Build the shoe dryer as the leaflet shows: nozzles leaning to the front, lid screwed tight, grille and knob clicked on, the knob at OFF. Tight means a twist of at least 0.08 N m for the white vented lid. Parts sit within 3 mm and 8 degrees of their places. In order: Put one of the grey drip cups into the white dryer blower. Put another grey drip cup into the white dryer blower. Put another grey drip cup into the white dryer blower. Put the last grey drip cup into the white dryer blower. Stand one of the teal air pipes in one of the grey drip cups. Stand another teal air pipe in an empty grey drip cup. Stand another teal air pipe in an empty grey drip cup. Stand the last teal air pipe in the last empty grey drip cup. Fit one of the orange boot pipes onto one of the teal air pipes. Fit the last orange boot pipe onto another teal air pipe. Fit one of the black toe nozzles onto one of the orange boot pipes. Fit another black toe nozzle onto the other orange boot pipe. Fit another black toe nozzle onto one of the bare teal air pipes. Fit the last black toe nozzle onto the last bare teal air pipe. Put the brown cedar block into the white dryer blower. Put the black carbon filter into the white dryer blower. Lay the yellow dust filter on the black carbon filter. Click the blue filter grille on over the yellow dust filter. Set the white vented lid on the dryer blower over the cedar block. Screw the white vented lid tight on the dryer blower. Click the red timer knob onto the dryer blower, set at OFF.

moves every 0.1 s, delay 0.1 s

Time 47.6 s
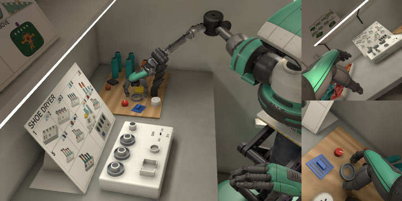C533 R484693563500600500401500517072t515503624i524590625m506590625r490540566l479539560e575622609 L564653385441579518575562476096t515512623i521394624m504394625r487393622l472396602e677675388

R500503500
hold
hold
Rt500503500i500497500m500497500
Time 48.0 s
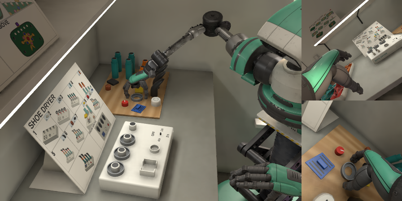C533 R484695563500600500401500517072t515503624i524590625m506590625r490540566l479539560e574623609 L564653385441579518575562476096t515512623i521394624m504394625r487393622l472396602e677675388

Rt500509500i500492500m500492500
Rt500513500i500488500m500488500
Rt500512500i500488500m500488500
Rt500501500i500499500m500499500
Rt501507499i499498499m500499499r500500498l500500499
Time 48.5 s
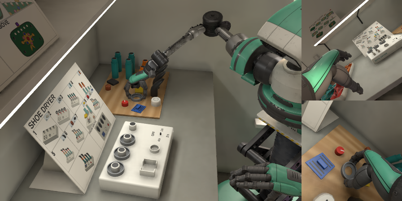C533 R484695563500600500401500517053t515512624i524580626m506580626r490540566l479539560e574623609 L564653385441579518575562476096t515512623i521394624m504394625r487393622l472396602e677675388

Rt501515498i499495499m500497498r500500497l500500497
Rt501517498i499492499m500493498l501500497
Rt501517498i499489499m500491499r500500497
Rt501517498r500500497l501501497
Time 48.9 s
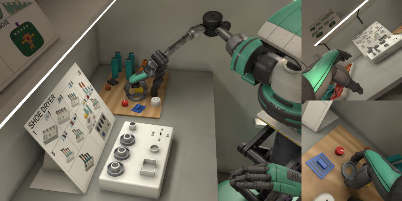C533 R484695563500600500401500517052t515514624i524581625m506581625r490540564l479539557e574623609 L564653385441579518575562476096t515512623i521394624m504394625r487393622l472396602e677675388

hold
Rr500500497l500500498
Rr500500497l500500498
R500499500
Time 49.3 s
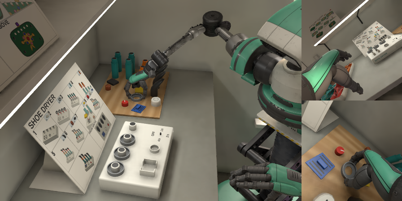C533 R484695563500600500401500517052t515513624i524580625m506580625r491540560l479540554e574623609 L564653385441579518575562476096t515512623i521394624m504394625r487393622l472396602e677675388

R500493500
R501486499r499501498l500501498
R501474498
R501464494500499500500
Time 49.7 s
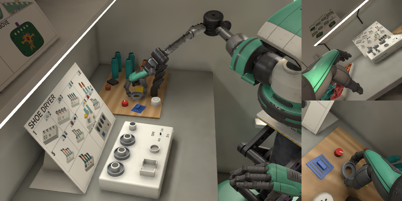C533 R485691563500600500401500517052t515513624i524580625m506580625r490540557l479540552e575622609 L564653385441579518575562476096t515512623i521394624m504394625r487393622l472396602e677675388

R500465482500496499500r500502499l500501499
R499473468500493499500
R498482459500492500500
R498487456500491500500
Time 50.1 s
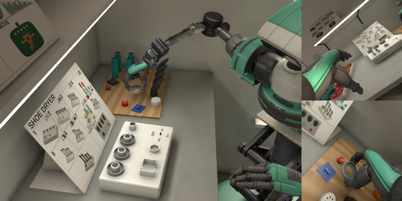C533 R484678553500600500400500510051t515513624i524580625m506580625r490542556l478542551e573623609 L564653385441579518575562476096t515512623i521394624m504394625r487393622l472396602e677675388

R499490455500491500500
R499491455500491500500
R499492455500492500500
R500492454500493500500
